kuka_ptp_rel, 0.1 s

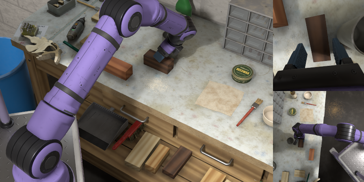R joints -41 54 -2 78 37 57 62, 732 467 84, -35 35 -87, 71 70 0, 62. Camera 404 -887 1270, 11 69 -71, 98 -18 -2

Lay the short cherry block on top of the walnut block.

PTP_REL {A1 -0.03, A2 -0.10, A3 -0.01, A4 0.00, A5 -0.02, A6 0.07, A7 0.07}
